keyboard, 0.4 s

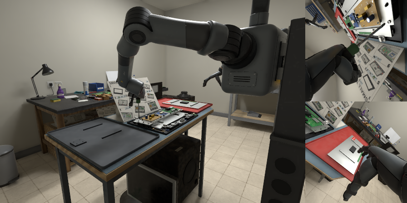R 503 187 1374, 0 100 0, -83 0 55, 96, tips 17 -26 116, 31 121 114, 6 122 115, -20 122 111. L -131 186 1018, -64 20 74, -76 -25 -59, 0, tips 23 -35 94, 25 -43 67, 6 -39 65, -13 -36 58. Base. Camera 370, 0 22 98, 100 1 0

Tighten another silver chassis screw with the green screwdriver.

L> a10 f1 s10 q12
